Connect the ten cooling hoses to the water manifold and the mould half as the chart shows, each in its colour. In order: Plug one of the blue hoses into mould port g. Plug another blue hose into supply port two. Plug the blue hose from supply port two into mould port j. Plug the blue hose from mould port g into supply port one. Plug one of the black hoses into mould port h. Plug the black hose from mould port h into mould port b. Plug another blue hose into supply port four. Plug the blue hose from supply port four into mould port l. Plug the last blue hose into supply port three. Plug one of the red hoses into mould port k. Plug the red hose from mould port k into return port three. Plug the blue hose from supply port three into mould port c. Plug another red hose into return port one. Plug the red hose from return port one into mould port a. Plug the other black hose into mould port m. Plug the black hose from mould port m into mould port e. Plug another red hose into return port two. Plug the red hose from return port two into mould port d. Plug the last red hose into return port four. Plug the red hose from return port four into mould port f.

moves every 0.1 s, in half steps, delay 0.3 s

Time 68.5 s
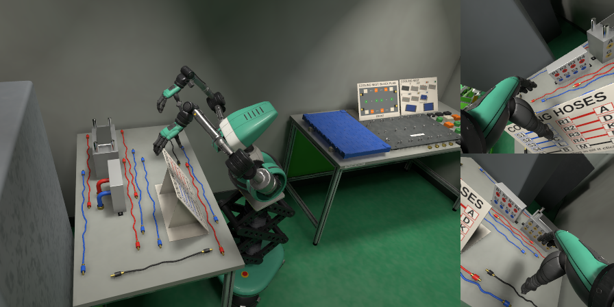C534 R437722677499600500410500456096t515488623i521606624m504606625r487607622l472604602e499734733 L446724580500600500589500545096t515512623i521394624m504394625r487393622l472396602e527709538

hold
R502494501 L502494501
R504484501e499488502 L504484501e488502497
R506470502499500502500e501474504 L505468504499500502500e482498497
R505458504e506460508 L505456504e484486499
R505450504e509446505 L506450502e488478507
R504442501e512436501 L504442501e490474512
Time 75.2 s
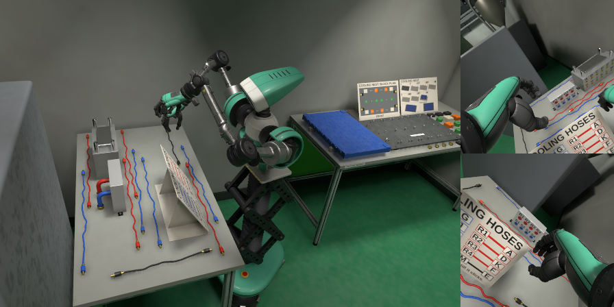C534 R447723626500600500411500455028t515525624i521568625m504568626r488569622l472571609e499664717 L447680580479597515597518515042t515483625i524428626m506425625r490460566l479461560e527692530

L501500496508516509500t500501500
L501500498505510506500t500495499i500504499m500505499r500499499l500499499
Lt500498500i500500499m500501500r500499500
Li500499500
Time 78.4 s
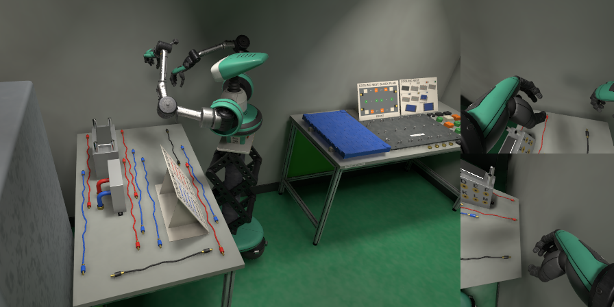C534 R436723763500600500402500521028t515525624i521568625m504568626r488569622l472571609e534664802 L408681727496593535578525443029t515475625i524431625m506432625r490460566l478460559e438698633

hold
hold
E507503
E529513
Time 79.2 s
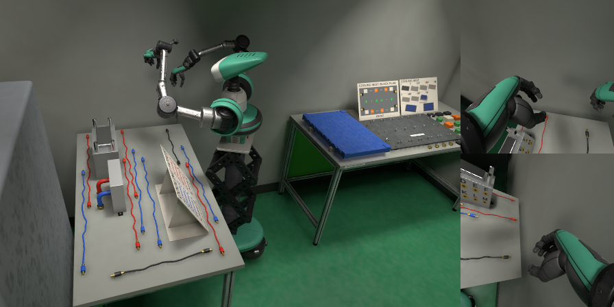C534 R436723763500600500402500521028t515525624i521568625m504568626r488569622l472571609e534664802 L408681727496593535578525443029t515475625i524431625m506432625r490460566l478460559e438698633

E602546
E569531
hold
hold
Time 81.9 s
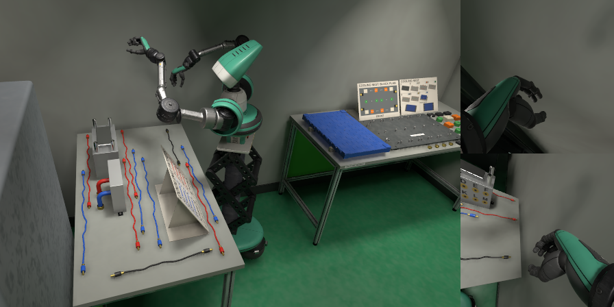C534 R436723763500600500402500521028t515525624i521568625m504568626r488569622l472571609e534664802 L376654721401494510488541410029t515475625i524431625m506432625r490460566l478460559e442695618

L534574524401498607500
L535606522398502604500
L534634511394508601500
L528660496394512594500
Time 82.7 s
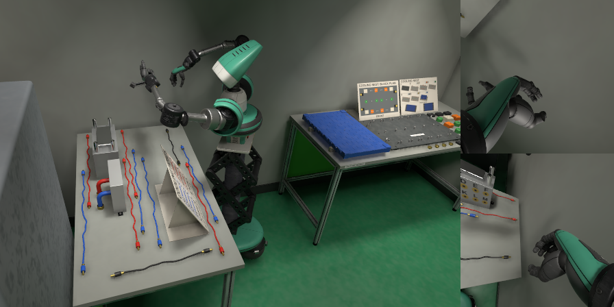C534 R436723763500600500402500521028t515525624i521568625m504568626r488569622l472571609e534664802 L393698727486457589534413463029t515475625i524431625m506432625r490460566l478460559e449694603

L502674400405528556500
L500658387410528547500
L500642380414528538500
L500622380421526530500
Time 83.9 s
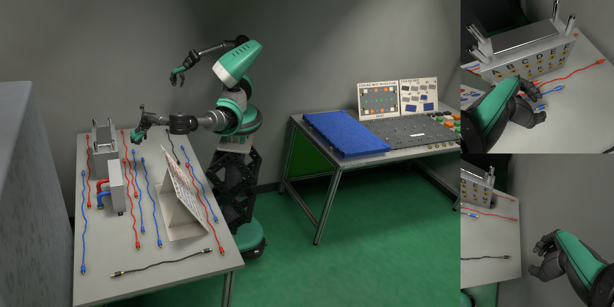C534 R436723763500600500402500521028t515525624i521568625m504568626r488569622l472571609e534664802 L394774668516588545591469528029t515475625i524431625m506432625r490460566l478460559e459696589

hold
L499500502
hold
hold
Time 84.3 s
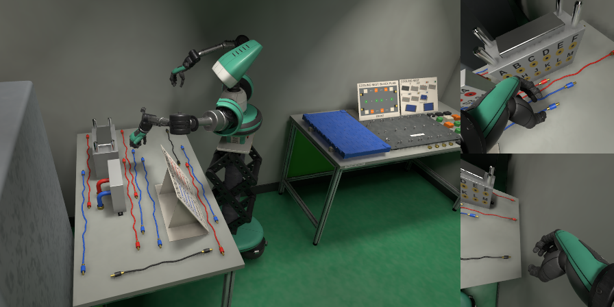C534 R436723763500600500402500521028t515525624i521568625m504568626r488569622l472571609e534664802 L394776664516591539592472528029t515475625i524431625m506432625r490460566l478460559e459696589

hold
L498532499e494520498
L496566499499500502500e485546501
L497588497e483558501
Re500500500 L494580498e487556502
L498550499
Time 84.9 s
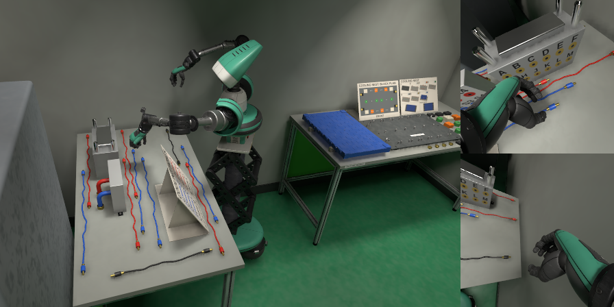C534 R437723763500600500402500521028t515525624i521568625m504568626r488569622l472571609e534664801 L394780664516591539592472528029t515475625i524431625m506432625r490460566l478460559e457700590

L500518500
hold
hold
hold
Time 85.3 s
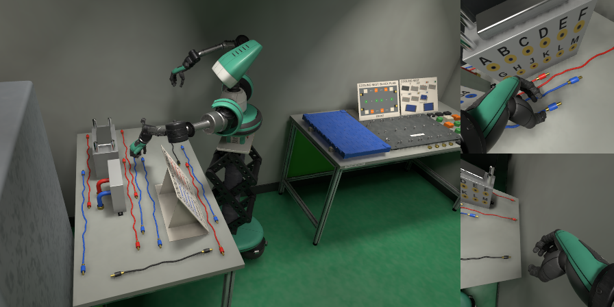C534 R436723762500600500402500521028t515525624i521568625m504568626r488569622l472571609e534664801 L393794664515591538592473528029t515475625i524431625m506432625r490460566l478460559e456708590

hold
L500508506496500507500e497512501
L503514516489502515500e491520508
L507524525484502524500e481522519
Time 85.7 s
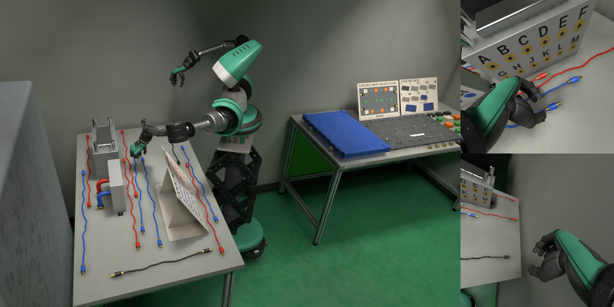C534 R436723763500600500402500521028t515525624i521568625m504568626r488569622l472571609e534664801 L394794664515591538592473529029t515475625i524431625m506432625r490460566l478460559e456708590

L505526531480504529500e473522531
L507536532480502529500e469526538
L504538528483502526500
L502542520490502518500
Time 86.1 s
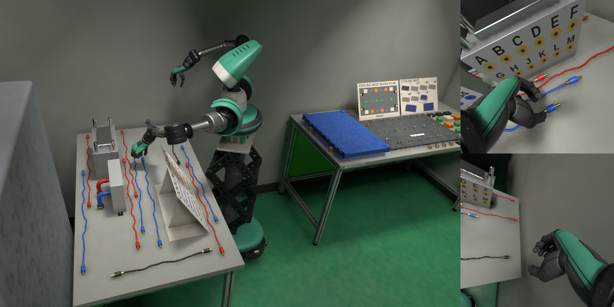C534 R436723763500600500402500521028t515525624i521568625m504568626r488569622l472571609e534664801 L394798668501596529595490529029t515475625i524431625m506432625r490460566l478460559e452712594

L501538509495500509500
L502530501
L501520498
L500510500
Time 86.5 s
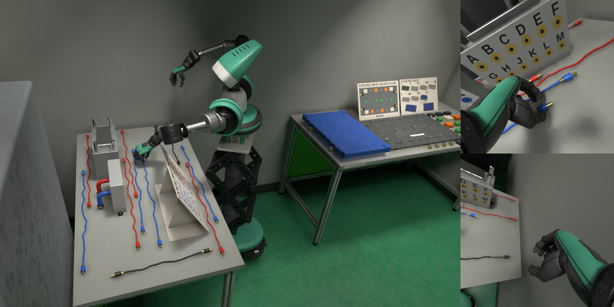C534 R436723763500600500402500521028t515525624i521568625m504568626r488569622l472571609e534664801 L394806672489597521596505528029t515475625i524431625m506432625r490460566l478460559e448717600

L500506500
hold
hold
L501504496t500497500i500503500m500503500
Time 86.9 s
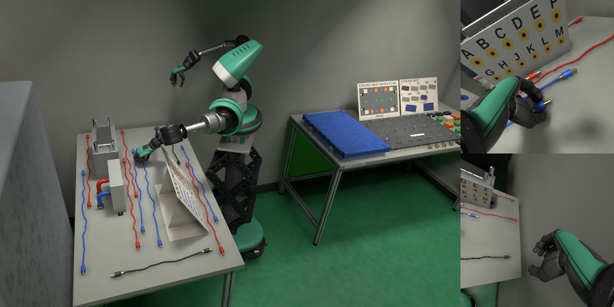C534 R437723763500600500402500521028t515525624i521568625m504568626r488569622l472571609e534664801 L394808672488597521596505528028t515475624i524431625m506432625r490460566l478460559e447718601

L502502494t500495500i500505500m500505500
Lt500495500i500505500m500505500
Lt499495500i500505500m500505500
Lt500496500i500505500m500505500
Lt500495500i500505500m500505500
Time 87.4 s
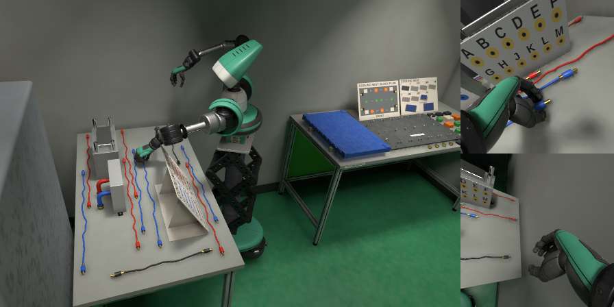C534 R436723763500600500402500521028t515525624i521568625m504568626r488569622l472571609e534664801 L394808671489597521596505528022t516472624i524435625m506435625r490460566l478460559e448718600

Lt500498500i500501500m500501500
Lt500491497i499504498m500503498r500500499
Lt501484495i498507497m500506497r500500497l500500497
Lt501481493i498509497m500508496l501500497
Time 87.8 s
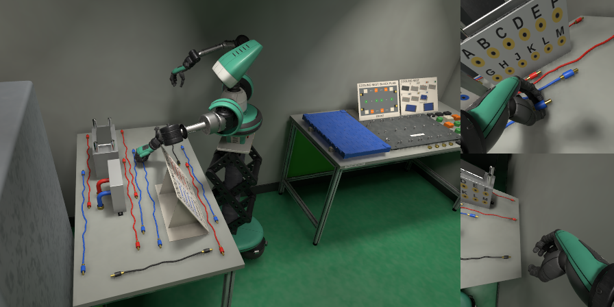C534 R436723763500600500402500521028t515525624i521568625m504568626r488569622l472571609e534664801 L394808671488597521596506528016t515470625i524439626m506439626r490460566l478460559e448718600

L500498500r500500497
Li499510497m499509497r500500497l501499498
Lm499509496l500500498
Lt501488497i499507498m499507498r500500497l500500498
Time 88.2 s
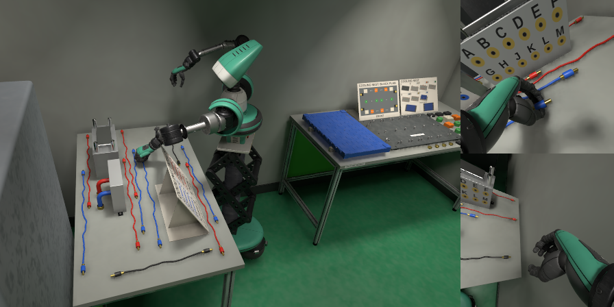C534 R436723763500600500402500521028t515525624i521568625m504568626r488569622l472571609e534664801 L394809671488597520596505528014t515467624i523439625m507439625r490460563l479460556e448718600

Lr500500497l500500498
Ll500499498
Lr500499497l500499498
L501498498
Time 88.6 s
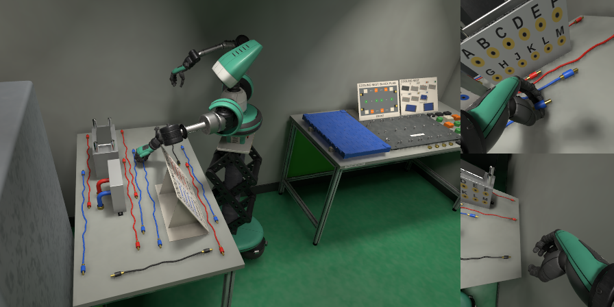C534 R436723763500600500402500521028t515525624i521568625m504568626r488569622l472571609e534664801 L394808671488597521596505528014t515468624i524439625m506439625r490460560l479460554e448718600

L501482498
L501462496500498500500r499499499l500499499
L499440489500490500500
L498426479500480500500
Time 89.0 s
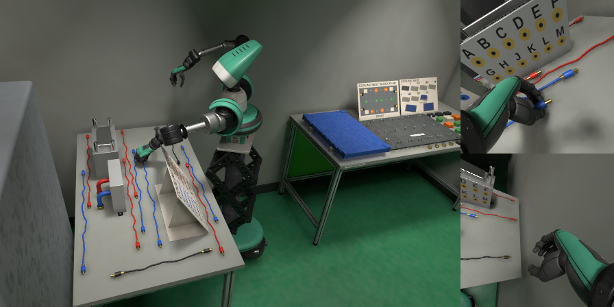C534 R436723763500600500402500521028t515525624i521568625m504568626r488569622l472571609e534664801 L394807671489597521596505528014t515468625i524439625m506439626r491459557l478459552e448717600

L499428470501470498500t502486496i499507498m500507497r500498499e511468485
L498440466502466494500t502484494i499508497m500508496
L499460470506464489500t502482494i499509497m500509496
L497476478509464486500
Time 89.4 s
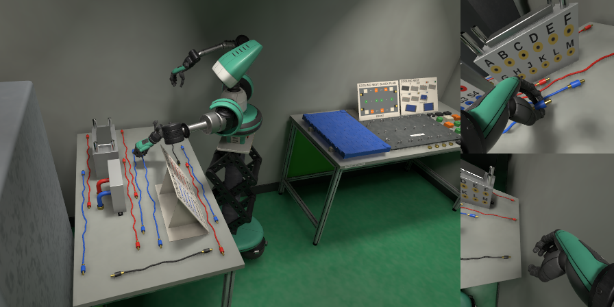C534 R436723763500600500402500521028t515525624i521568625m504568626r488569622l472571609e534664801 L394794667486597519591505540014t515468625i524439625m506439626r490458556l478458551e451712596

L497490484512466483500i498509497
L496498486514470481500t501487496i498506498m499506497
L498500487516470482500
L497500489518470485500
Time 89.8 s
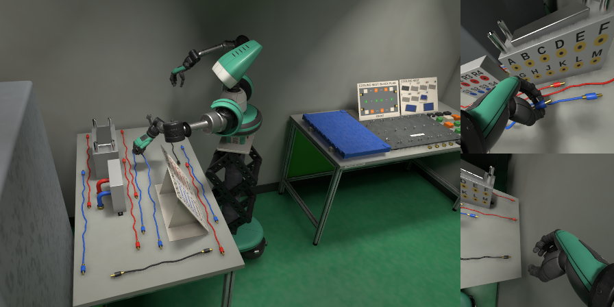C534 R436723763500600500402500521028t515525624i521568625m504568626r488569622l472571609e534665802 L393788662491597523577492564014t515468624i524439625m507440625r490457556l478458551e451710595

L498500487518470485500
L500500487518470485500
L500500487514466488500
L500500487511464493500
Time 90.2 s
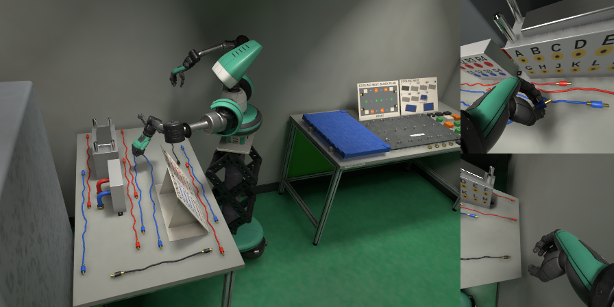C534 R436723763500600500402500521028t515525624i521568625m504568626r488569622l472571609e534665802 L393788660495595532562478575014t515468624i523439625m506439625r490457556l478458551e452710594

L501500490500464500500
L501498492492466504500e485490520
L502496494484468505500t501486496i499507498m500507497e478492531
L502496494479468506500t501487496
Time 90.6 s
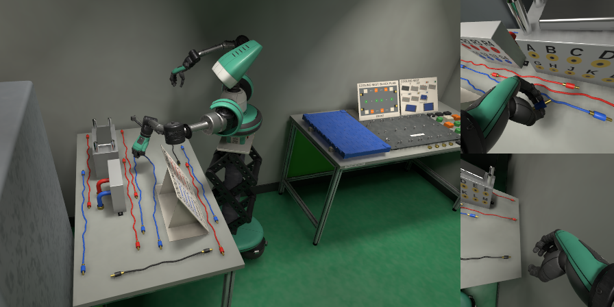C534 R436723762500600500402500521028t515525624i521568625m504568626r488569622l472571609e534665801 L393788658492593537540469586014t515468624i523439625m506439625r490457556l478458551e452711594

L504502495477468505500
L499500496475468505500
L499500496476470503500
L500500494477470501500
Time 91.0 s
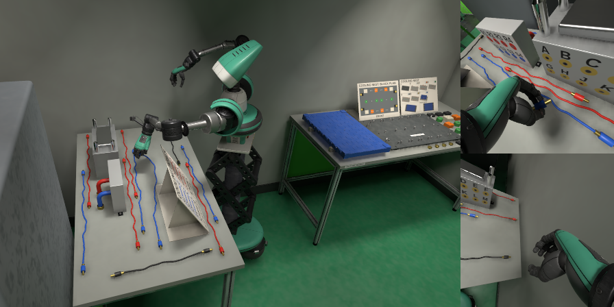C534 R436723763500600501402500521028t515525624i521568625m504568626r488569622l472571609e534664801 L393788656481596522520482596014t515468624i523439625m506439625r490457556l478458551e447710601

L501504490479466500500i500507498
L499510483484464499500
L497516476488464498500
L497522470492464498500
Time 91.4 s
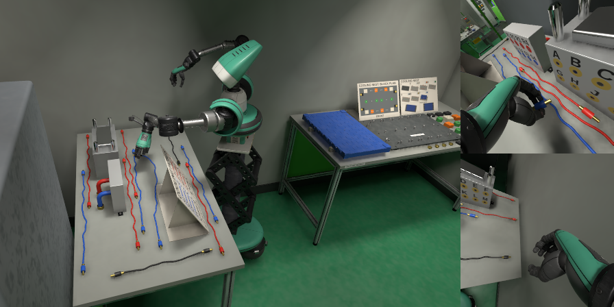C534 R436723763500600500402500521028t515525624i521568625m504568626r488569622l472571609e534664801 L392788654477597501497499600014t515468624i524439625m506439625r490457556l478458551e442712612

L498520472496470499500
L499516477500478500500
L498508487500488500500
hold
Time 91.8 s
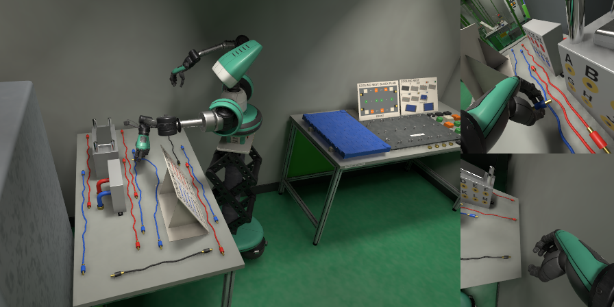C534 R436723763500600500402500521028t515525624i521568625m504568626r488569622l472571609e534664801 L392792648479597489473505596014t515468624i524439625m506439625r490457556l478458551e440715616

hold
hold
hold
L487504496501498503500
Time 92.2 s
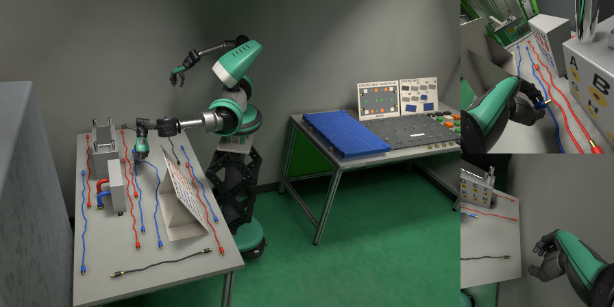C534 R436723763500600500402500521028t515525624i521568625m504568626r488569622l472571609e534664801 L392794646480597488468505595014t515468624i524439625m506439625r490457556l478458551e440716616

L473508493501496504500
L459514489498494506500
L452514487498494508500
L454512487498496506500t502486496i498507498
L462508488499496504500t502484495m499508496
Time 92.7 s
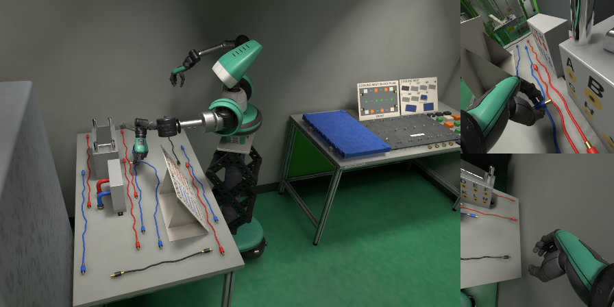C534 R436723763500600500402500521028t515525624i521568625m504568626r488569622l472571609e534664801 L388795645478597488466504594014t515468624i524439625m506439625r490457556l478458551e439718618

L471504491t502482494i498509497m499509496
L479500493499500502500t502487496i499507498m500507497
L487498496
L492500498
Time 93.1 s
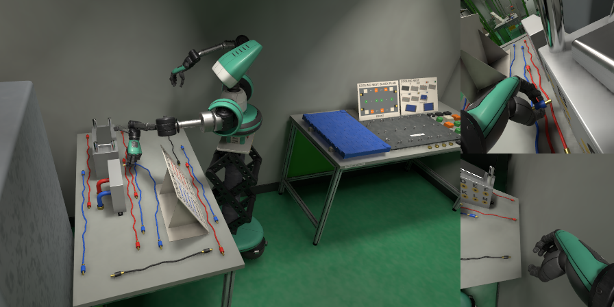C534 R436723763500600500402500521028t515525624i521568625m504568626r488569622l472571609e534664801 L378797642476596486463504593014t515468624i524439626m506439625r490457556l478458551e438720623

L496500499
hold
hold
hold
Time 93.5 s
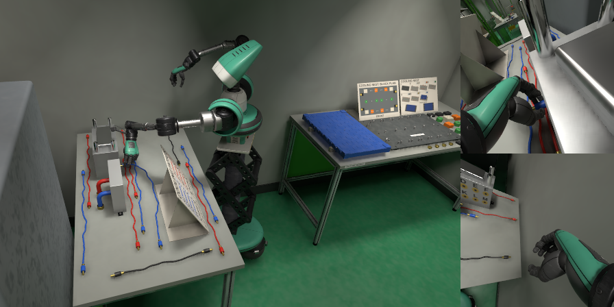C534 R436723763500600500402500521028t515525624i521568625m504568626r488569622l472571609e534664801 L376797642475596485463505593014t515468624i524439626m507439625r490457556l478458551e438720624

L496500499
hold
Lt502486496m499507497
Lt502484495i499508497m499508497
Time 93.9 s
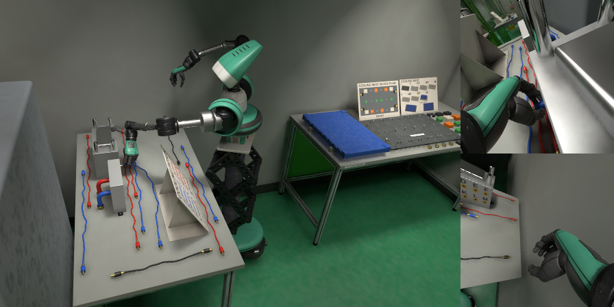C534 R436723763500600500402500521028t515525624i521568625m504568626r488569622l472571609e534664801 L376797642475596485463504593014t515468624i524439626m507439625r490457556l478458551e438720624

Lt503482494m499509496
Li498509497
L496498499t504479492i498510496m500511495
L494500498500494500500t504476491i498512496m500512495
L490500497500490500500t504475491
L489500496500490500500m499513494
L487498496
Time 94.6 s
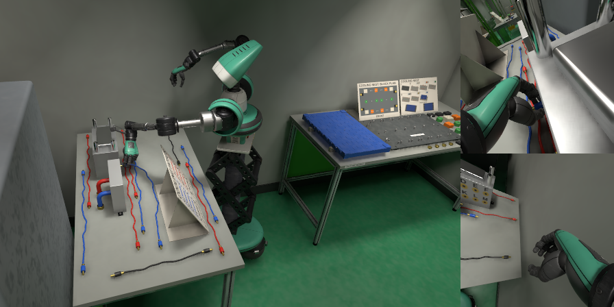C534 R436723763500600500402500521028t515525624i521568625m504568626r488569622l472571609e534664801 L376797642475596485463505593013t515468624i524440625m506439625r490457556l478458551e438721625

L489500496
L492500498499502502500
hold
Lt506476490
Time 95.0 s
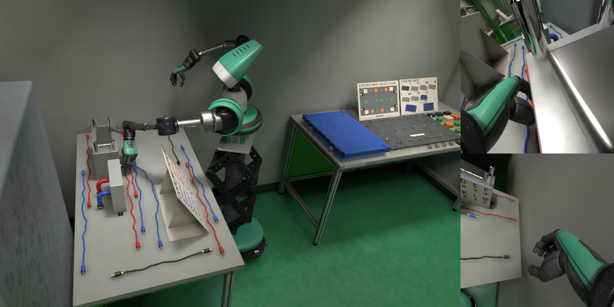C534 R437723763500600500402500521028t515525624i521568625m504568626r488569622l472571609e534664801 L374797641477596484458505591013t514467624i524440625m507439625r490457556l478458551e438721627

hold
hold
L496500499
L497502497
L494502498
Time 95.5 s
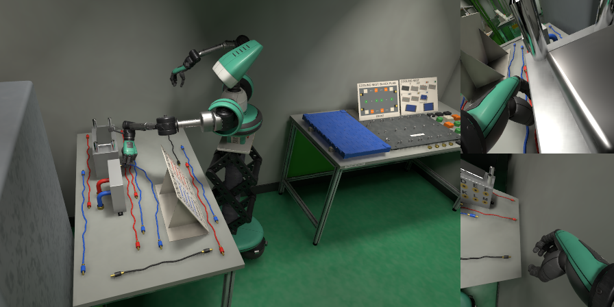C534 R437723763500600500402500521028t515525624i521568625m504568626r488569622l472571609e534664801 L374797641476596484459505591013t514467624i524440625m507439625r490457556l478458551e438721627

L490502497500502500500t507476491
L491502495500498500500
L491502495500494500500
L491502495499496502500
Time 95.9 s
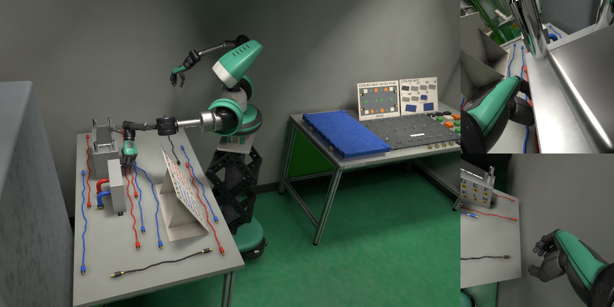C534 R437723763500600500402500521028t515525624i521568625m504568626r488569622l472571609e534664801 L374797641476596484459505591013t514467624i524440625m507439625r490457556l478458551e438721627

L493500496499502502500
L493500496
hold
hold
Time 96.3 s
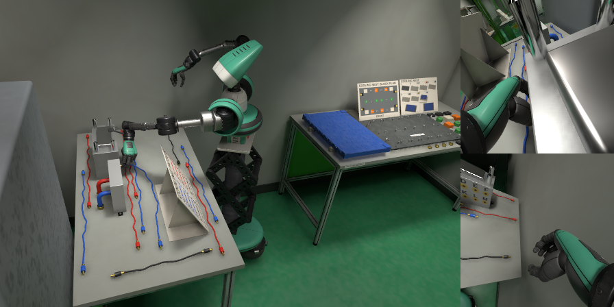C534 R437723763500600500402500521028t515525624i521568625m504568626r488569622l472571609e534664801 L374797641476596484458505591013t514467624i524440625m507439625r490457556l478458551e438722627

L495500496
L497500497
L495502496
L490504497
L490502497500504500500t508476491m499514493
L490500499502506501500
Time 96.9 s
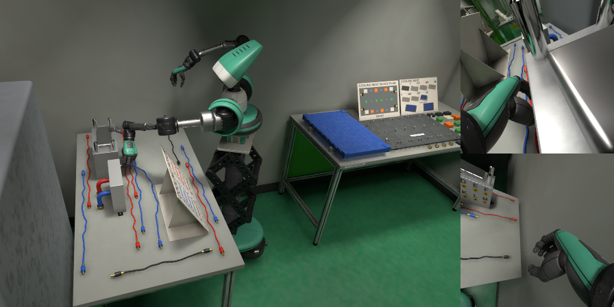C534 R437723763500600500402500521028t515525624i521568625m504568626r488569622l472571609e534664801 L374797641476596484458505591013t514467624i524440625m507439625r490457556l478458551e438721627

L490498497502502501500
L491494495499494502500
L492496493499490502500
L494500494499492502500
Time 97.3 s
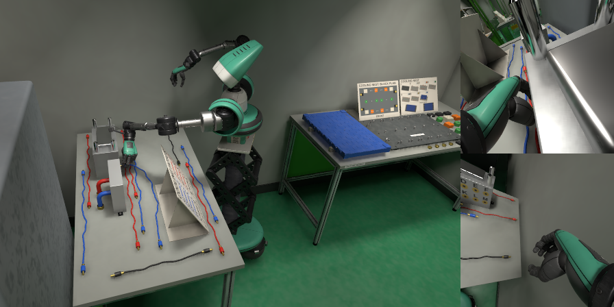C534 R437723763500600500402499521028t515525624i521568625m504568626r488569622l472571609e534664801 L374797641476596485460505592013t515467624i524440625m507439625r490457556l478458551e438721627

L493502496500498500500
L493502496500504500500
Lt509475490
L493500496
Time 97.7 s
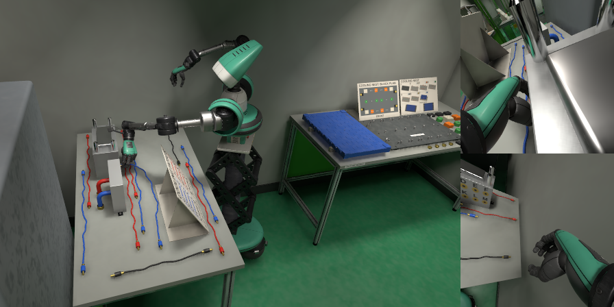C534 R437723763500600500402500521028t515525624i521568625m504568626r488569622l472571609e534664802 L374797641476596484456505590013t514468624i524440625m507439625r490457556l478458551e438722628

hold
hold
L497500497t505487496i499506498m499507497
L501500498499498502500t500501500i500501500m500501500
L506502500502492507500i500499500m500499500
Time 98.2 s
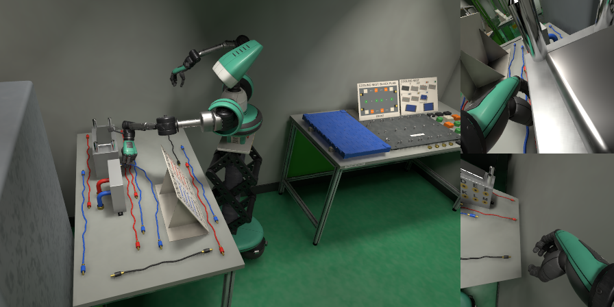C534 R437723763500600500402500521028t515525624i521568625m504568626r488569622l472571609e534664801 L374797641477596484458505591013t515467624i524440625m507439625r490457556l478458551e438721627

L511502504502486513500t500501500i500498500m500498500
L517502505505480518500t500501500i500497500m500498500
L523502505505476523500t500502500i500497500m500498500
L525502506504472527500t500503500i500497500m500497500
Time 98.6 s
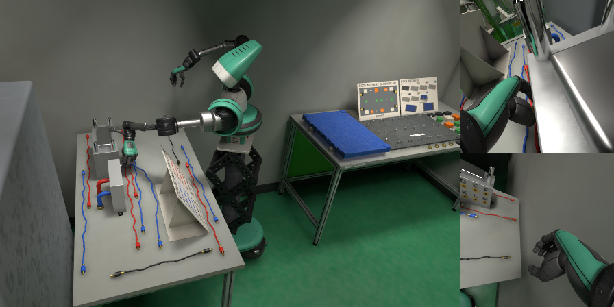C534 R436723762500600500402500521028t515525624i521568625m504568626r488569622l472571609e534664801 L375797641473595484454502589017t515470624i524439625m507437626r490457556l478458551e438721625

L525504506502470526500i500497500r500501501l500501501
L519504506502474521500r500501502
L513504504501482515500r500503503l500500503e501496496
L508502502499490508500r500502506l500501504
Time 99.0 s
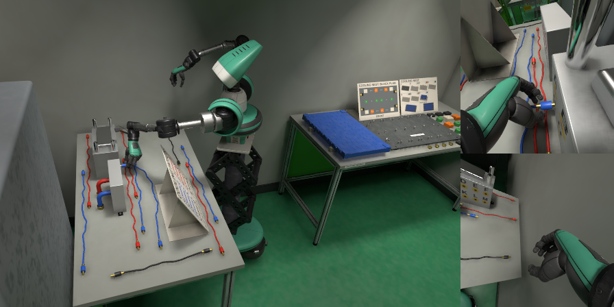C534 R436723763500600500402500521028t515525624i521568625m504568626r488569622l472571609e534664801 L380798643458588479437488577024t514473624i524435625m507434625r490457556l478459552e439721621

Lr500501504
Lr500500503l501503504
Lr500500502l501502503
Lt501497500i500503500m500503500r500500504l501501503
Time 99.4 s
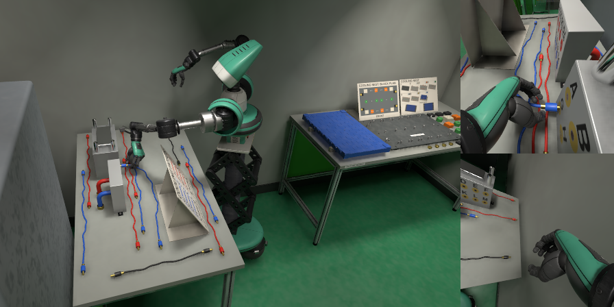C534 R436723763500600500402500521028t515525624i521568625m504568626r488569622l472571609e534664801 L381798643455586476433485572024t514473624i524434626m507434625r490460561l478460555e439721621

Lt501495500i500506500m500505500
Lm500505500
Lt500496500i500506500m500505500
Lt500496500i500506500m500505500
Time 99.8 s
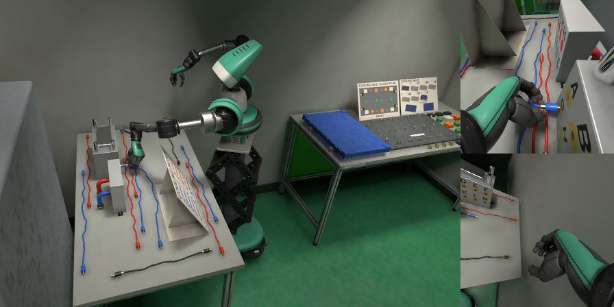C534 R436723763500600500402500521028t515525624i521568625m504568626r488569622l472571609e534664801 L381798643455586476433485572019t515471624i524437626m507437625r490460565l479461559e439721621

Lt500501500i499506500m500506500
Li499506500m500506500
Li500506500m500507499
Li500506499m500507499
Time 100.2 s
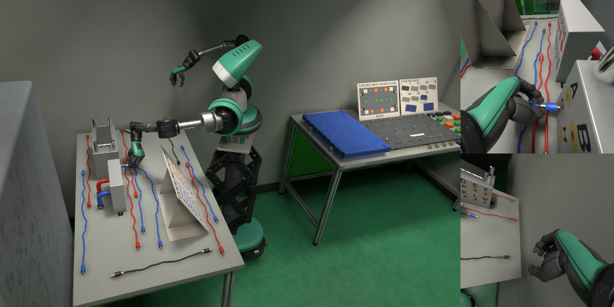C534 R436723763500600500402500521028t515525624i521568625m504568626r488569622l472571609e534664801 L381798643455586476433485573011t515468625i524444626m507442626r490460566l479461559e439721621

Li500506498m500507499
Li499502499m499507499
Lt501494499i499503499m499503498
Lt501488497i498505498m499505496r500500498l500499499
